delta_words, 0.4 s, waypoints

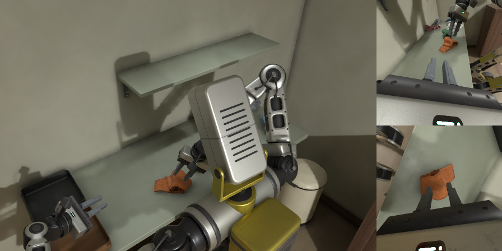R -26 837 805, -49 87 6, -86 -50 12, 36. L -277 776 625, 59 28 76, 65 40 -64, 17. Base. Camera 917, 0 60 80, 100 0 0

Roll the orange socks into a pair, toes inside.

R left 17 down 31 away 2 tipaway 0 L right 0
